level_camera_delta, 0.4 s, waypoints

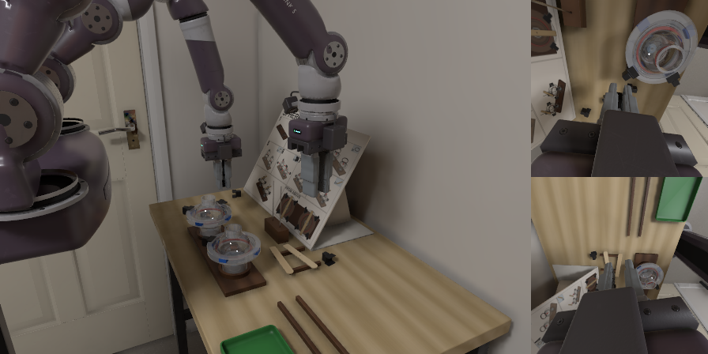R 88 251 614, 1 100 0, -78 1 -63, 20. L -114 362 918, 1 100 0, -93 1 -37, 11. Base. Camera 483, 0 35 94, 100 1 0

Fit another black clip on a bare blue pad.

R501500499 L545497417499441501489 B500500500
